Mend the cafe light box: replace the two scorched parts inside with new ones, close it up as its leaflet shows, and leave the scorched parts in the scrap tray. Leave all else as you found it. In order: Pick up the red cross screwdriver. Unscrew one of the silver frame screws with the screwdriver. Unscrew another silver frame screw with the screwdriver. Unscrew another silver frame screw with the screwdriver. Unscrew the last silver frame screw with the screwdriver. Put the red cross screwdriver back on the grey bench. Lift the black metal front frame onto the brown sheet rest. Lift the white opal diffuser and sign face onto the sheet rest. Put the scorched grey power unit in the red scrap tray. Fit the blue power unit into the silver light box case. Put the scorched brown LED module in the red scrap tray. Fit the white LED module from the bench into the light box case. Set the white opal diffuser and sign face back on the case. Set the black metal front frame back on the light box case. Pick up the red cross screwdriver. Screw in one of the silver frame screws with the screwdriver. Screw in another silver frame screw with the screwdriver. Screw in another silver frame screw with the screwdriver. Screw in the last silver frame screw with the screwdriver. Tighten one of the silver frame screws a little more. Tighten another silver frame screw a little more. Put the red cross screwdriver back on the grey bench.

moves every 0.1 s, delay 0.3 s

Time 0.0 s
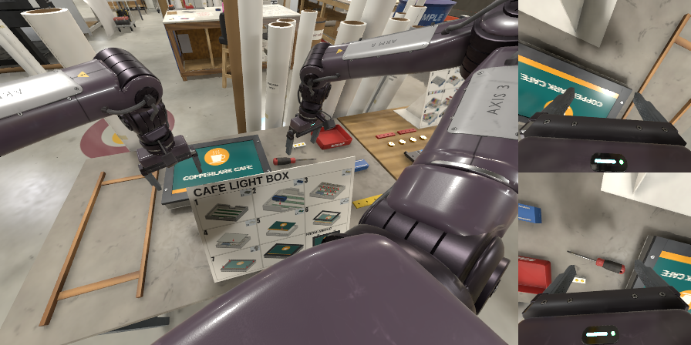C551 R539612374500600500415500447110e583515318 L441605329500600500415500447110e409526263 E468550

R500499498 L500499498
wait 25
R499500499500497500460
R499502500500494500460
R500503502500492500460
R500505502500489500500
R499507503501485500460
R499507504501484500500
R500507504500483500500
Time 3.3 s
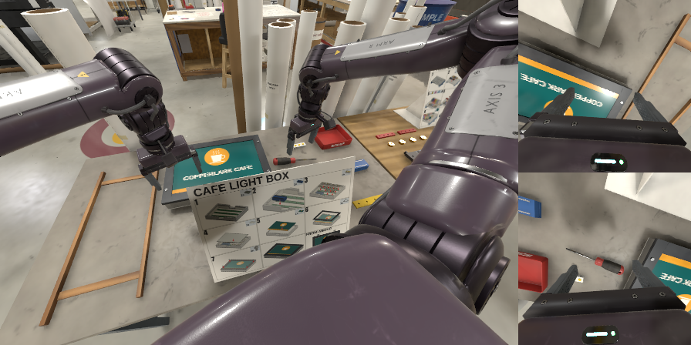C551 R539614375500600499422499437080e581515319 L441605329500600500415500447110e409526263 E468550

R500507503500483500500
R499507503501483500500
R499507503501483500500
R499507504500483500500
R499508504500484500500
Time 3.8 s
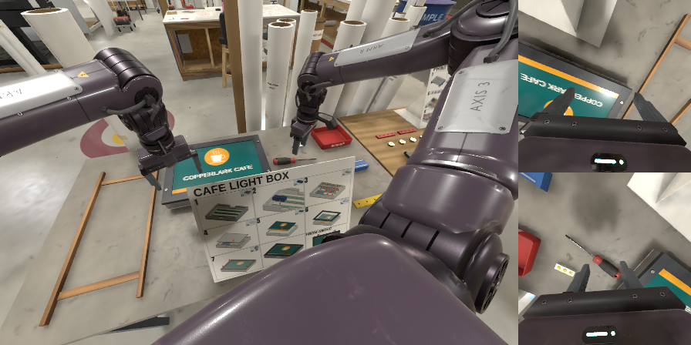C551 R538619377500600500447500415055e578515321 L441605329500600500415500447110e410526263 E468550

R499508503500484500500
R499507503500483500500
R499507504501483500500
R499507503501483500500
R499507503500483500500
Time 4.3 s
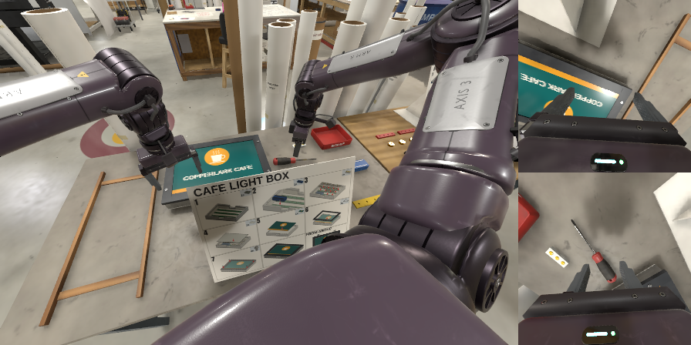C551 R538623380500600499473499404055e573515323 L441605329500600500415500447110e410526263 E468550

R499507503500484500500
R500506503500485500500
R500505503501487500500
R500504501501491500500
R500503500500494500500
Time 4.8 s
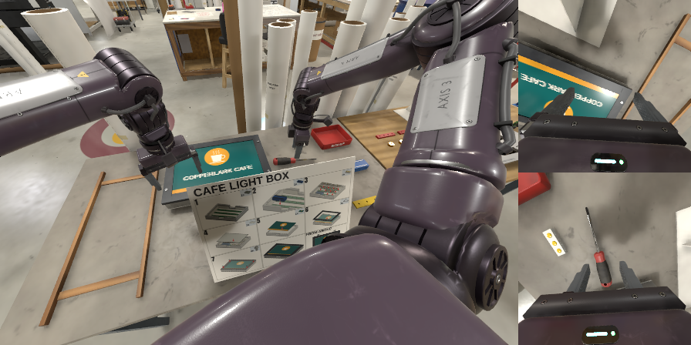C551 R537628383500600499508499400055e569516326 L441605329500600500415500447110e410526263 E468550

R500501499500496500500
hold
hold
hold
hold
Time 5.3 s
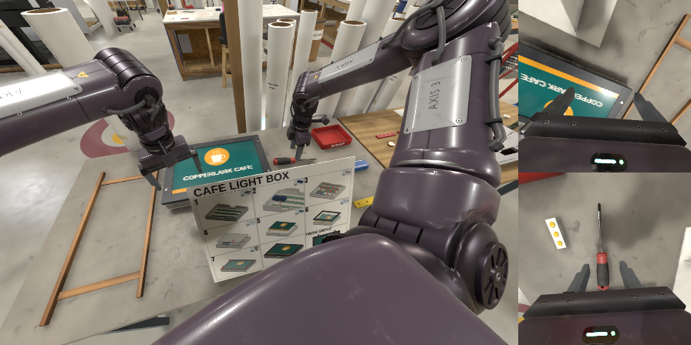C551 R537630384500600500519500402055e567516326 L441605329500600500415500447110e410526263 E468550

R500498498
R499497497
hold
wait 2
R500504500500501500495
R499510501500503500500
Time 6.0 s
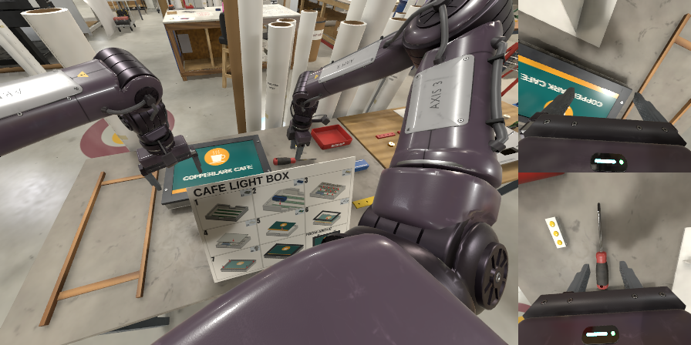C551 R537629383500600500519500402055e568516326 L441605329500600500415500447110e410526263 E468550

R498516502500504500500
R497520502500503500505
R498521502501502500500
R499520500
R500516499
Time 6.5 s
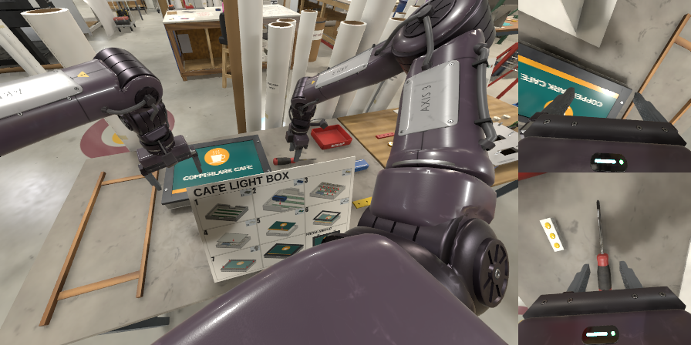C551 R537636385500600499514499401050e565520329 L441605329500600500415500447110e410526263 E468550

R500512498
R500506498
hold
hold
R500499498
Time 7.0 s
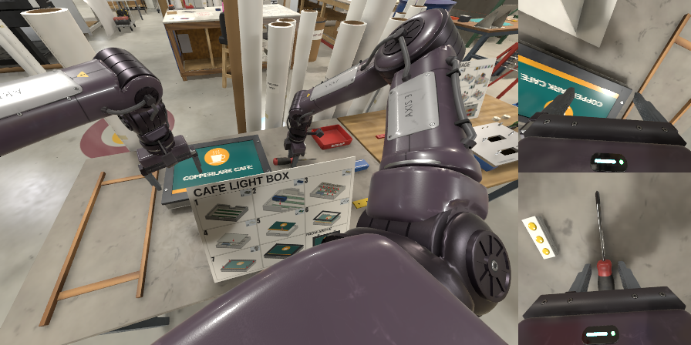C551 R536645385500600500514500401050e564525332 L441605329500600500415500447110e409526263 E468550

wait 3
R500497499500500500483
R500496499500500500460
R500497499500500500460
R500498498500500500460
R500499498500500500468
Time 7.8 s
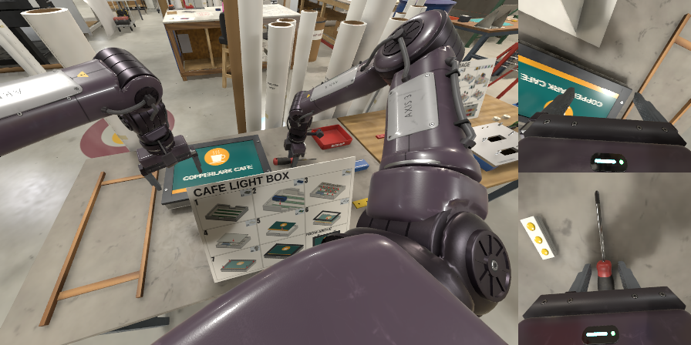C551 R536644385500600500514500401039e564525332 L441605329500600500415500447110e410526263 E468550

hold
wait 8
R499495499 L500498499501500499460
R499490499 L501497500501501498460e502496500
R499483499 L502494501501501497460
R500477498 L503491502502501496500e502493498
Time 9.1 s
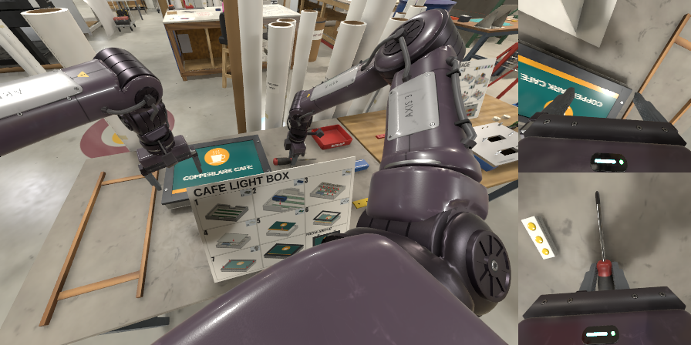C551 R536644385500600500514500401026e564525331 L441604329500600500415500447110e409526262 E468550

R500470498 L504489504503502495500
R499464498 L506487505504502494460e500494497
R496459497 L508485505504502492469
R493456495e505488491 L507484506504503491500
R486458492 L507483507504503491500
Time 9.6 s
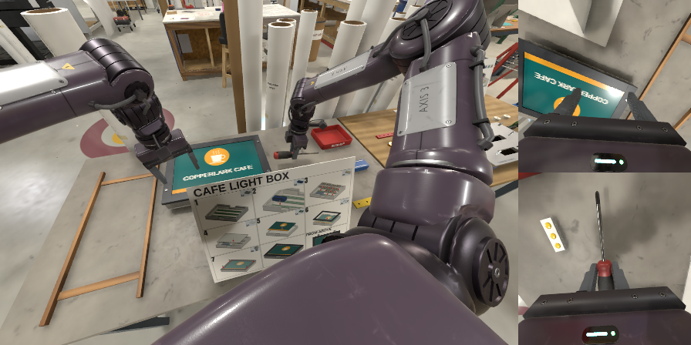C551 R536629385500600500514500401026e567517327 L443599333510599505414511450064e408523260 E468550

R480463488499500501500e503495495 L508483508504503492500
R474470485498499506500 L507483508504503492500
R470477483497497512500 L507483507504503491500
R467480482497496516500 L507482507505503491500
R465480480496496517500 L507482507504503491500
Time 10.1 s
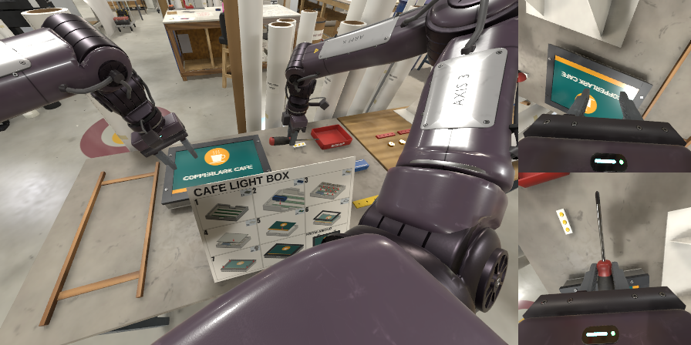C551 R526609380493600498515499401026e572512322 L448590338526596511414528457055e406522258 E468550

R462481479496497516500 L507483507504503491500
R459483479496497516500 L507483507504503492500
R458484478496496516500 L507482507504503492500
R459484478497496516500 L507481507505503491500
R459484478497497516500 L507482506504503491500
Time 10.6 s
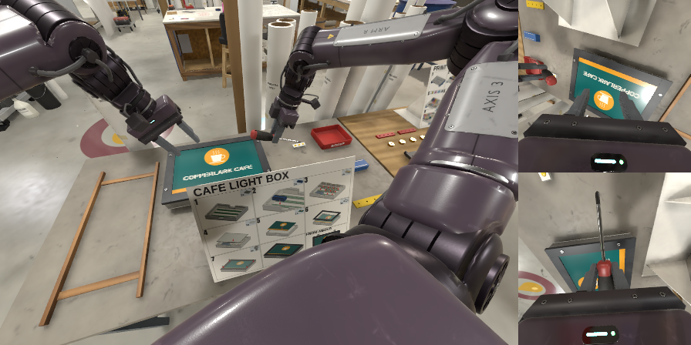C551 R507600371467594491521498402026e581516319 L451581342541590516418544464055e404523257 E468550

R460484477496497515500 L507482506504502491500
R462485480497497514500 L508483506504502492500
R465487483497497512500 L506485505504502493500
R472489486498497510500 L505488503503502494500
R478491489498498508500 L503489502502502495500
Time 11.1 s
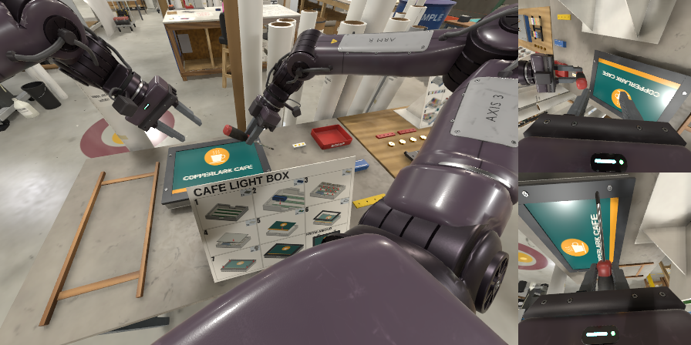C551 R483591359441579482529499404026e585522321 L456570347557580520425560473055e403525257 E468550

R484493492499499506500 L503492501502502497500
R490495494499499504500 L503495500
R495497496 L501498498500500499500
R498499498500500501500
L499499498
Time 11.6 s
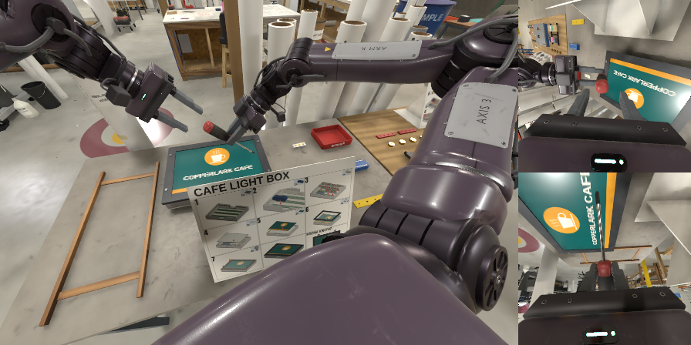C551 R474588355433571477532500405026e584525323 L458566349562576521428565477055e404525258 E468550

R500499498 L500499498e502497500
hold
hold
hold
hold
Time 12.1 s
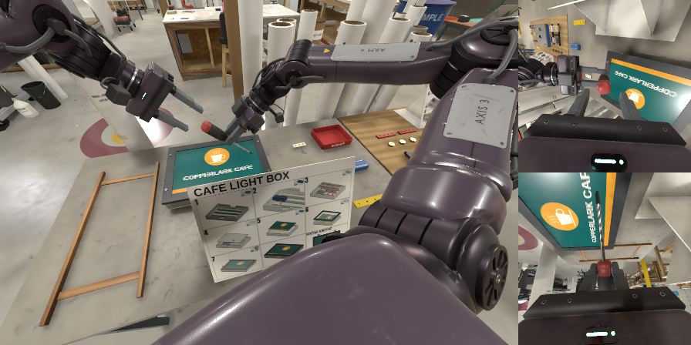C551 R474588355433570477532500405026e584525323 L458566349562575521428566477055e404525257 E468550

hold
hold
L500499496
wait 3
L502502498
L505505499
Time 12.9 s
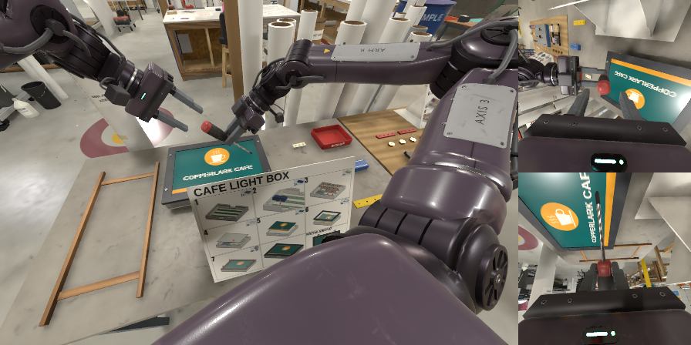C551 R474588355433571477532500405026e584525323 L458566349562575521428566476055e403525257 E468550

L508509500
L511512501
L514515503
L515518504
L516519504
L517519504
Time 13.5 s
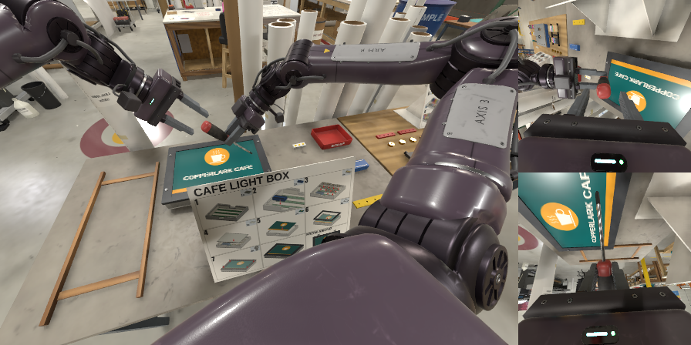C551 R474588355433571477532500405026e584525323 L462571350562575521428566477055e404528260 E468550

L515516503
L512513502
L508509501
L505506500501499500500
hold
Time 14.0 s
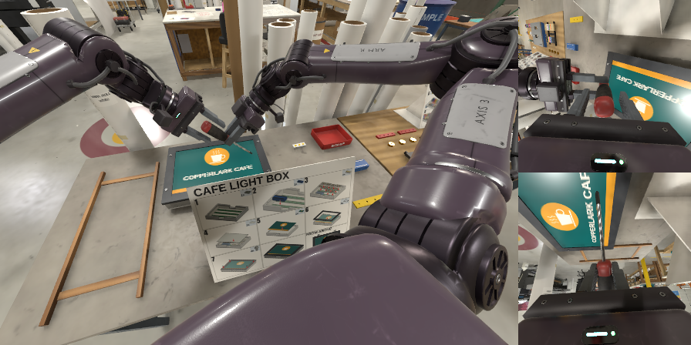C551 R474588355433571477532500405026e584525323 L470581353562575521428566476055e407534264 E468550

hold
hold
hold
hold
L500499498500500500460
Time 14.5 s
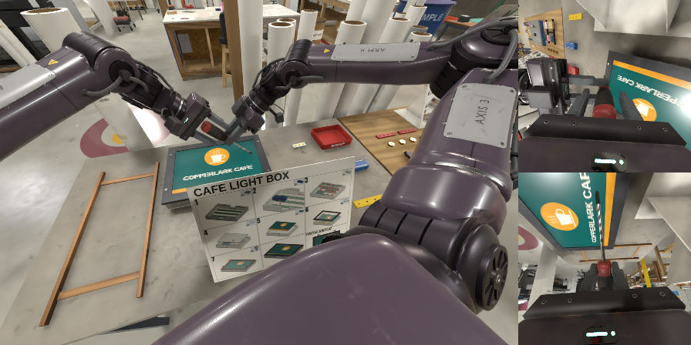C551 R474588355433571477532500405026e584525323 L472584354562575522429566476055e407535264 E468550

L500499498500500500460
L500500498500500500460
hold
hold
L500499498500500500460
L500499498500500500471
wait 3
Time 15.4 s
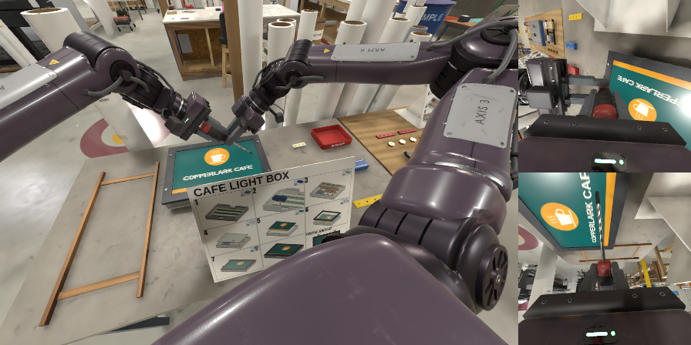C551 R474588355433570477532500405026e584525323 L473584354562575522428566476029e407535264 E468550

hold
hold
R500499498500500500520
hold
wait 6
R502496499
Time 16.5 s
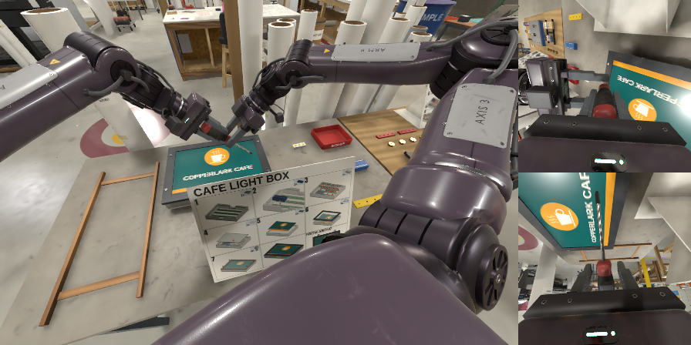C551 R474588355433570477532500405046e584525323 L473584354562575522428566476029e407535264 E468550

R507492501
R514485503
R520479505
R523474506
R523473506
R520476505
R515482504
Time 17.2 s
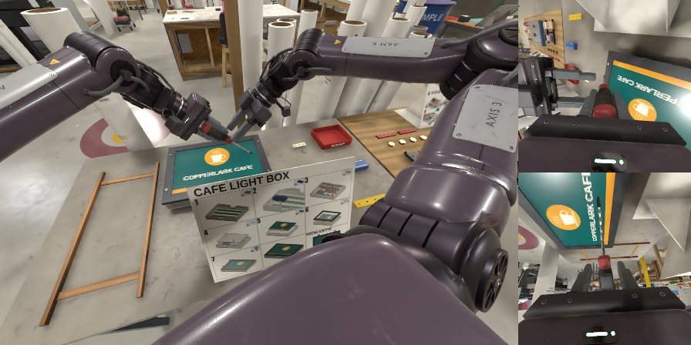C551 R481581357433570477532500405046e589524319 L473584354562575522428566476029e407535264 E468550

R510489501
L499499498
hold
hold
hold
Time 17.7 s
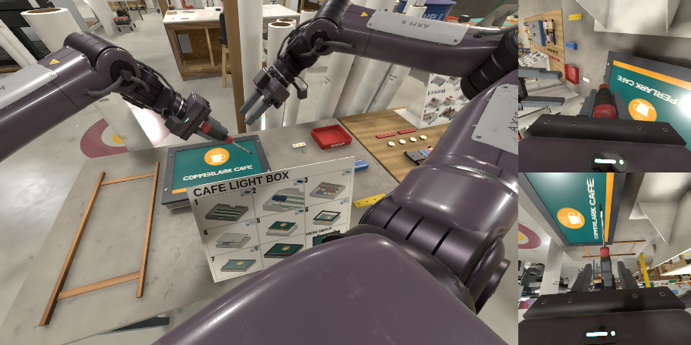C551 R489571360433570477532500405046e592523316 L472584354562575522428566476029e407535264 E468550

L498499497502503501500
L497498497504506502500
L495498497507510503500
L493498496510514505500
R500499499 L490498495513518508500
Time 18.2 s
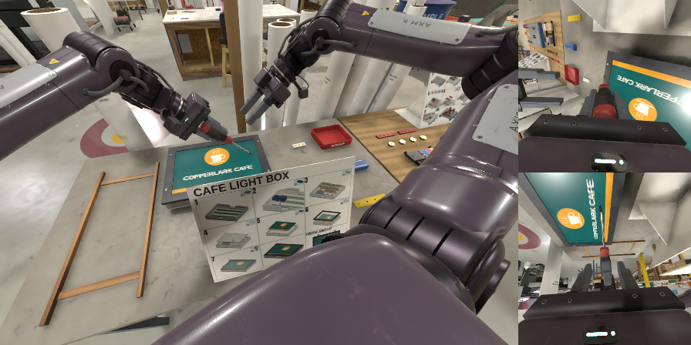C551 R489571360433570477532500405046e591523316 L472584354562576521426565484029e407534264 E468550

L488498494515522510500e505482497
R500499498 L486498494518526511500
L485498494519528512500
L485499494519529512500
L486499494518531511500
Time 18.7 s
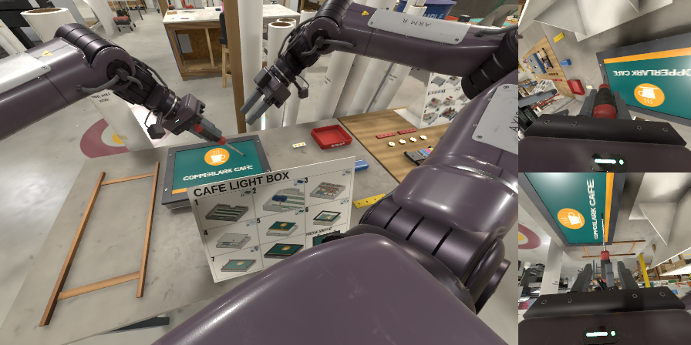C551 R489571360433570477532500405046e591523316 L466583352557580519419552527029e408527262 E468550

L486499494517532511500
L486499494517532511500e510482496
L486500493517532511500
L485500493517532511500
L484499494516532511500
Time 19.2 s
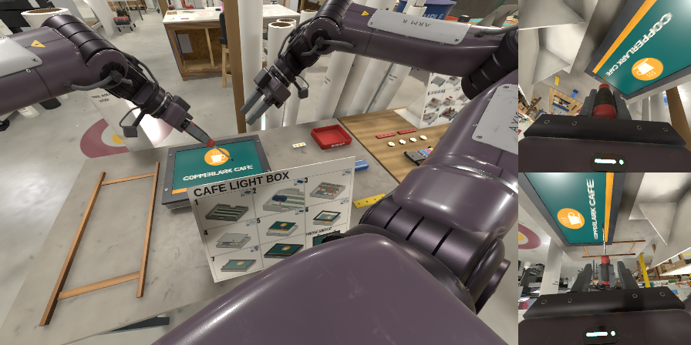C551 R489571360433570477532500405046e591523316 L458583350549586515445517582029e411517259 E468550

L484499494514533510500
L485500494513534510500
L485501494513534510500
L485501494513534510500
L484502494513534510500
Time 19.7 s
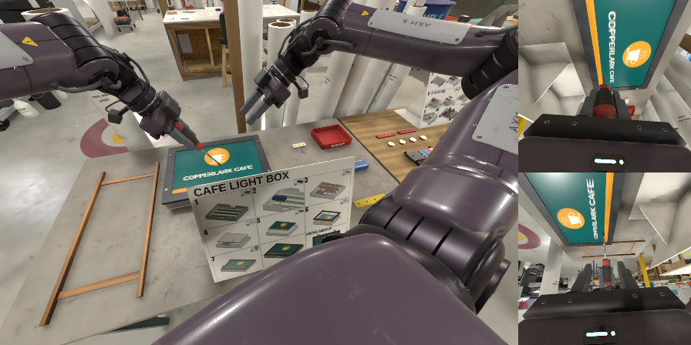C551 R489571360433570477532500405046e591523316 L450584347540591512504485599029e416509256 E468550

L484502493512534509500e505498501
L485502493510535508500e503503504
L485503494509536508500e505503506
L485503494509536509500e505501505
L485503493509536509500e503502504
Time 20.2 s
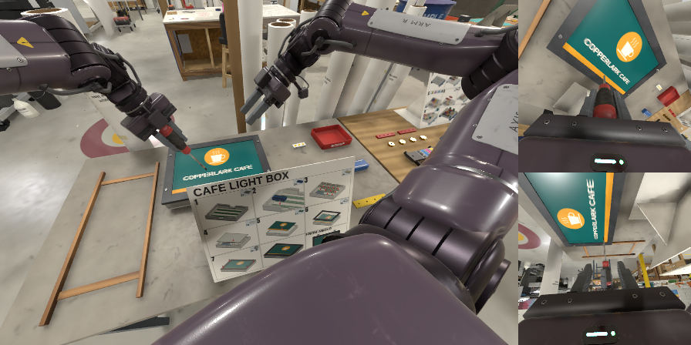C551 R489571360433570477532500405046e591523316 L441585345531595510566471569029e419505255 E468550

L485503493508536508500e503503505
L485503493507536508500e503505506
L485504494506537508500e504506508
L485505494505537507500e505506508
L485505495504537507500e504506508
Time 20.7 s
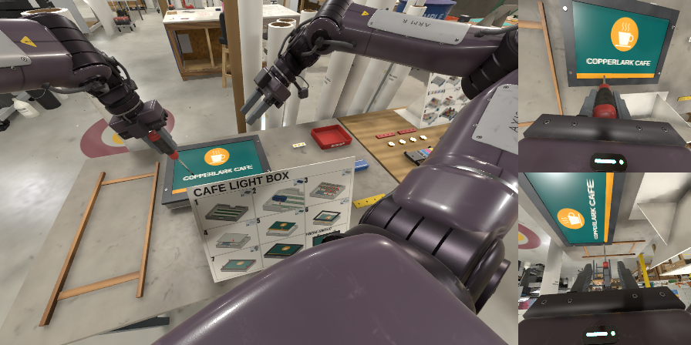C551 R489571360433570477532500405046e591523316 L432588342520598506598480499029e420505255 E468550

L484505494504537507500e503507508
L484505494504537507500e501507507
L484506493502538506500e502508508
L485505493501538506500e504508509
L486505494501534505500e503508508
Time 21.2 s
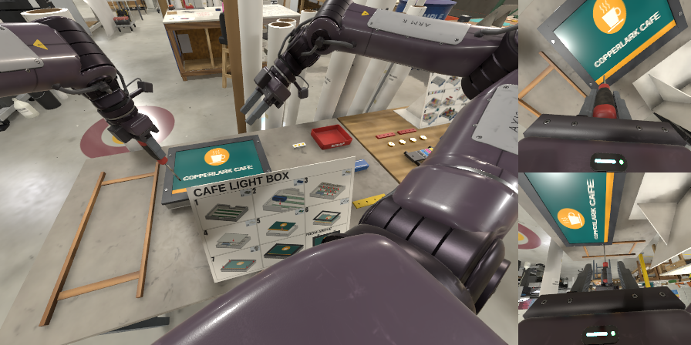C551 R489571360433570477532500405046e591523316 L425591340511599503579493439029e420507257 E468550

L488505494500530505500e501508507
L490503494500526504500e500507506
L492502496500521503500
L494502496500514502500
L496500497500509502500
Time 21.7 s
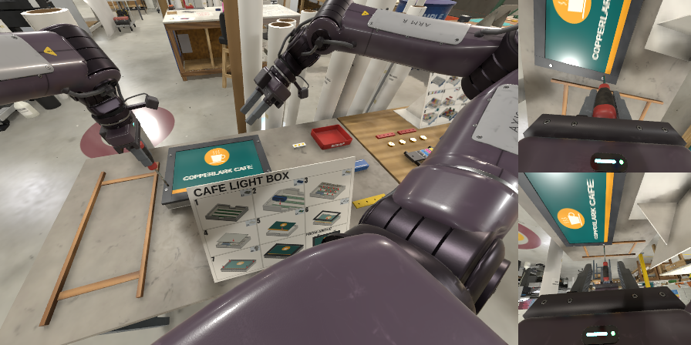C551 R490571360433570477532500405046e591523316 L417594338502600500526499404029e419510259 E468550

hold
L500499498501501500500
hold
hold
hold
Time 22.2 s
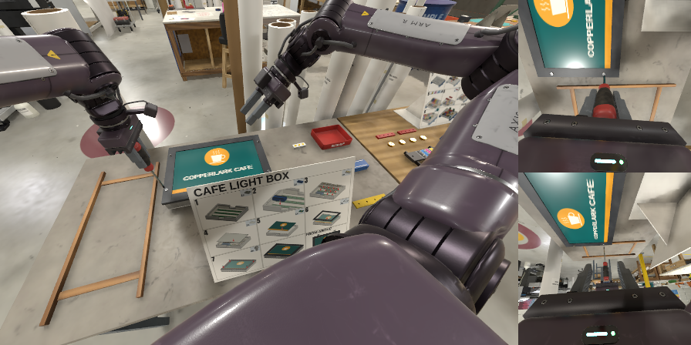C551 R490571360433570477532500405046e591523316 L416594337500600500515500401029e420510259 E468550

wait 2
L500501498
L499502498
L499503499
L499504499
L500505499
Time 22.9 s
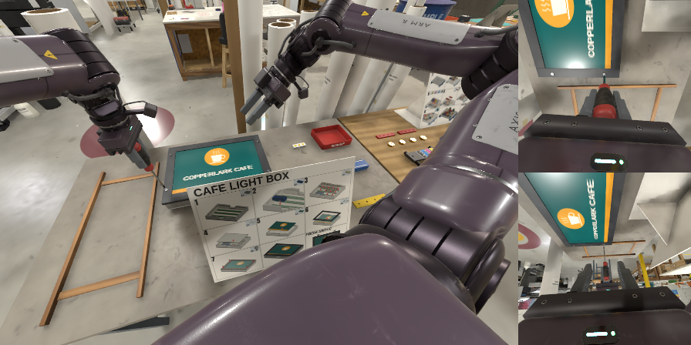C551 R490571360433570477532500405046e591523316 L416595337500600500515500401029e419510259 E468550

L500504498
L500503498
L500503498
L500503498
L500503498
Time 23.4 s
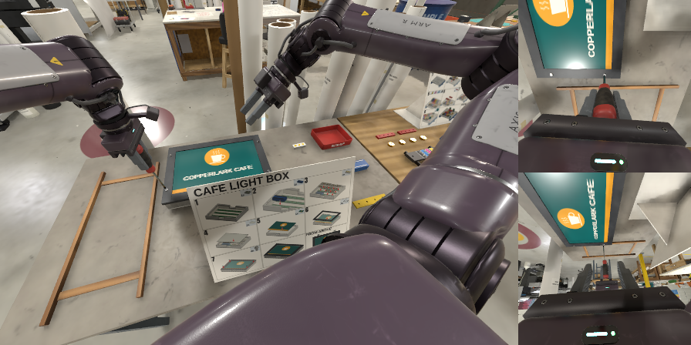C551 R490571360433570477532500405046e591523316 L416597338500600500515500401029e419511260 E468550

L500503498500501500500
hold
hold
hold
hold
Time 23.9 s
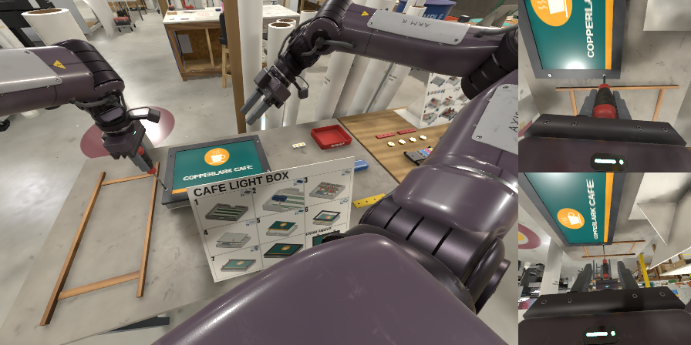C551 R489571360433570477532500405046e591523316 L416598338500600500514500401029e419511260 E468550

L500502498500497500500
L500502498500494500500
L500502498500490500500e496510504
L500501498501486500500
L499501498501481499500
L499501498500478499500
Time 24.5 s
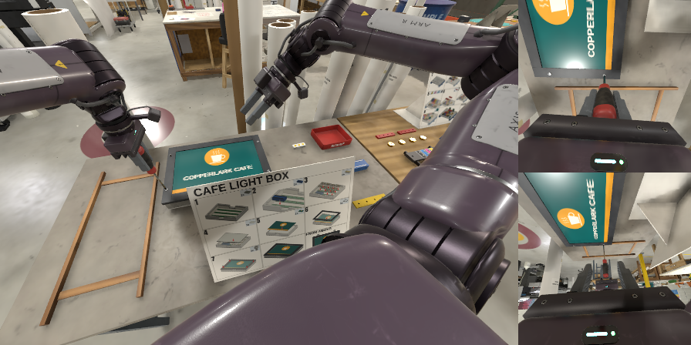C551 R489571360433570477532500405046e591523316 L416598338500600500520500402029e418513261 E468550

L500501498500474500500
L501502498500471500500
L500502498500469500500
L500502498500469499500
L499501498501470499500
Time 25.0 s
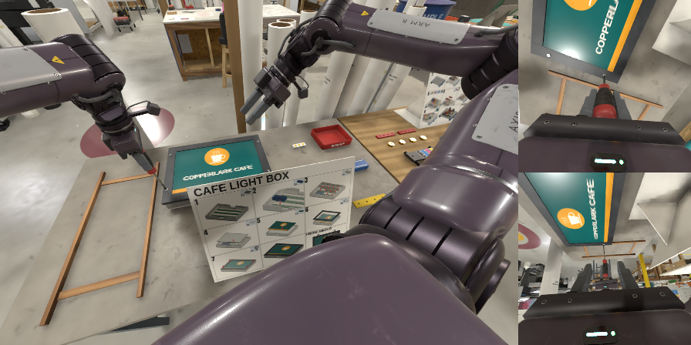C551 R489571360433570477532500405046e591523316 L416598338500600500558500418029e416516261 E468550

L500501497500470500500e501503502
L500501498500470500500
L500502498500470500500e503504504
L500502498500472500500e504501503
L500502498500475500500
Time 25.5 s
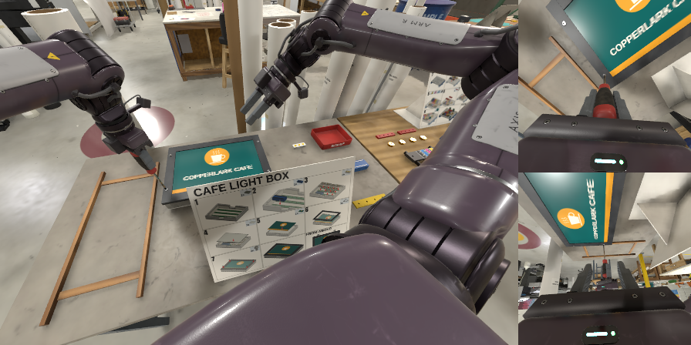C551 R489571360433570477532500405046e591523316 L416598338500600500595500468029e415518262 E468550

L500502498500480500500
L500502498500484499500e503503503
L500502498500488499500
L500502498500492500500
Le503500502
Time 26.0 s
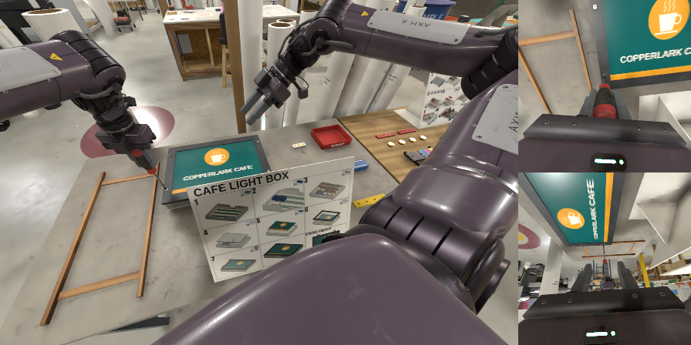C551 R489571360433570477532500405046e591523316 L416598338500600500599500510029e415518262 E468550

hold
hold
hold
hold
L500502498500496500500
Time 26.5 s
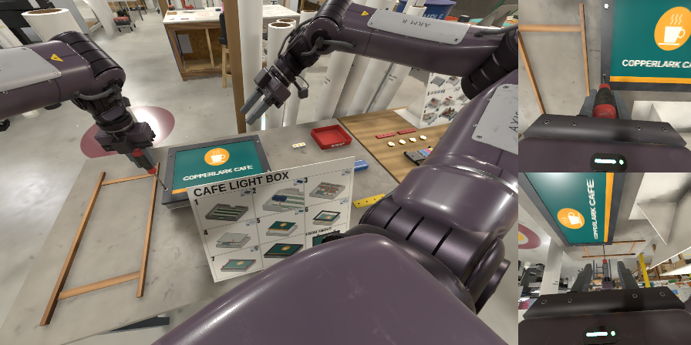C551 R489571360433570477532500405046e591523316 L416598338500600500599500517029e416517262 E468550

L500502498500491500500
L500502498500485500500
L500501498500479500500e501504503
L500501498500472499500
L500501498500467499500e502503502
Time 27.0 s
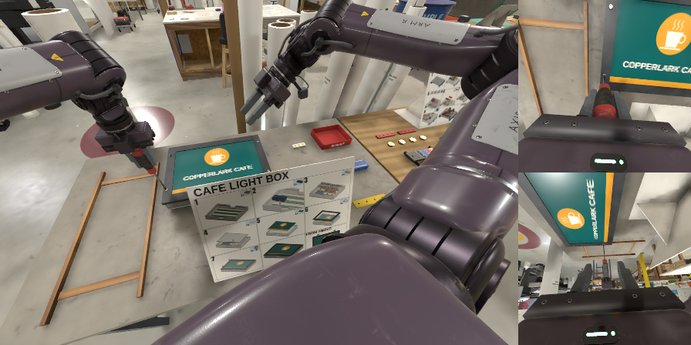C551 R489571360433570477532500405046e591523316 L416598338500600500595500530029e415518262 E468550

L500502498500461500500e503502502
L500502498500457500500e503503502
L500502498500455500500e503502502
L500502498500455500500e502503503
L499502498500455499500e502503503
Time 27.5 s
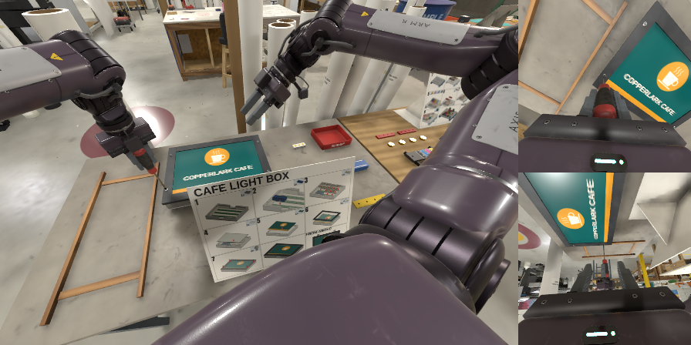C551 R489571360433570477532500405046e591523316 L416598338500600500550500587029e415518262 E468550

L499502498500455499500e502503503
L500502498500455500500
L500502498500455500500e501504503
L499502498501455499500e502502501
L500502498501455500500e502502501
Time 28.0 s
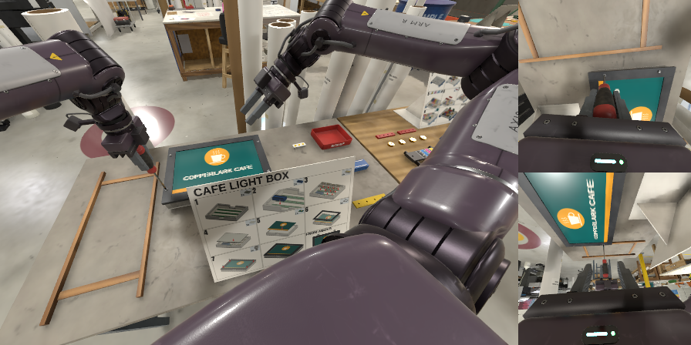C551 R489571360433570477532500405046e591523316 L416598338500600500467500595029e415519263 E468550

L500502498500455500500e502502503
L499502498500455499500e501502503
L499502498500455499500e500504503
L500502498500455500500e501503503
L500502498500455500500e501503502
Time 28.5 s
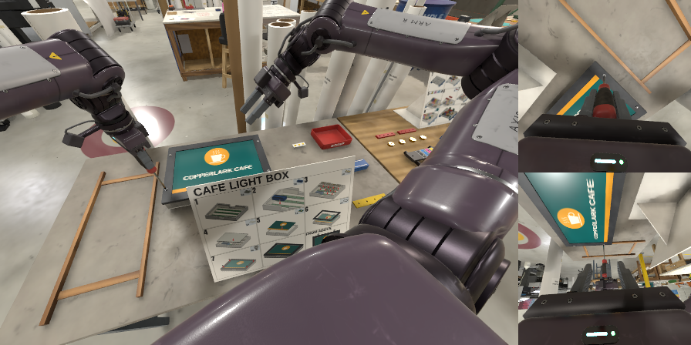C551 R489571360433570477532500405046e591523316 L415598338500600500407500538029e415518262 E468550

L500502498501456500500e500504502
L500502498501459500500e500504502
L500503498500463500500e501503502
L500503498500469500500
L500503498500475500500
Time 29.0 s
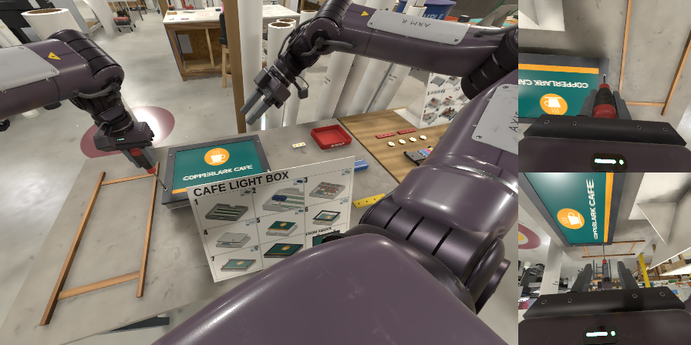C551 R489571360433570477532500405046e591523316 L416598338499600500406500465029e415518262 E468550

L499503498500483499500
L499503498501489499500
L500503498501494500500
L500503498
hold
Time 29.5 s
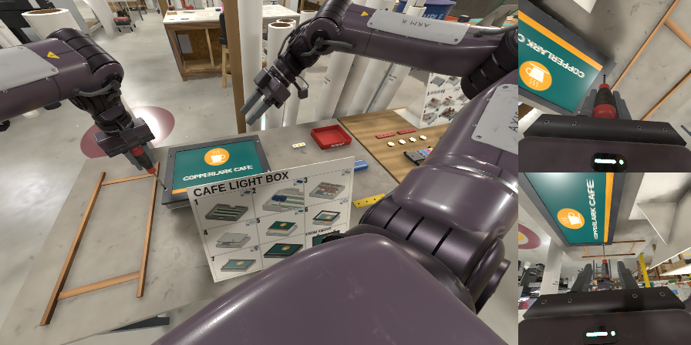C551 R489572360433570477532500405046e591523316 L416598338500600500428500431029e414520263 E468550

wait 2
L499501498
L499499498
L500496498
L500493498
L500492498e508496502
